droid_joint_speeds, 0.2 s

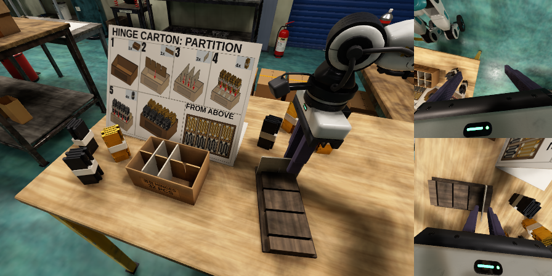R joints 115 50 -109 114 -76 84 -20, 411 -214 66, 0 0 -100, 99 -16 0, 27. L joints -6 123 22 89 123 -103 11, 376 461 256, 0 0 -100, 0 100 0, 128. Torso joints 293. Base. Head -3 45. Camera 151 -4 415, 71 -4 -71, -5 -100 0

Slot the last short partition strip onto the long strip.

[0.00, 0.01, 0.00, 0.02, 0.00, 0.00, 0.01, 0.89, 0.00, 0.00, 0.00, 0.00, 0.00, 0.00, 0.00, 0.00, 0.000, 0.000, 0.000, 0.00, 0.00, 0.00]
